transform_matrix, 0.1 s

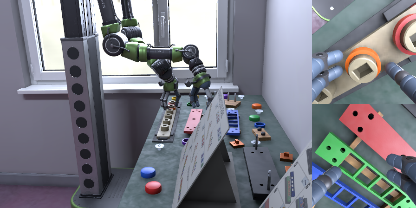R 520 -278 117, 0 0 -100, -68 74 0, 60, tips 0 -39 145, 12 38 147, -12 38 146. L 355 -22 35, -2 -2 -100, 64 77 -2, 56, tips 0 37 145, 12 -36 146, -12 -36 146. Base. Camera 535 -1662 557, -15 94 -29, 99 14 -5
right matrix: -0.736 -0.677 0.000 0.520 -0.677 0.736 -0.001 -0.278 0.000 -0.001 -1.000 0.117; gripper: 0.060; thumb: 0.000 -0.039 0.145; index: 0.012 0.038 0.147; middle: -0.012 0.038 0.146
left matrix: -0.766 0.643 -0.017 0.355 0.643 0.766 -0.017 -0.022 0.002 -0.024 -1.000 0.035; gripper: 0.056; thumb: 0.000 0.037 0.145; index: 0.012 -0.036 0.146; middle: -0.012 -0.036 0.146
base: 0.000 0.000 0.000

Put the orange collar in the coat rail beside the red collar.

right thumb: 0.000 -0.040 0.145; index: 0.012 0.039 0.147; middle: -0.012 0.039 0.147
left matrix: -0.766 0.642 -0.017 0.356 0.643 0.766 -0.017 -0.022 0.002 -0.024 -1.000 0.035; gripper: 0.060; thumb: 0.000 0.040 0.145; index: 0.012 -0.038 0.146; middle: -0.012 -0.038 0.146
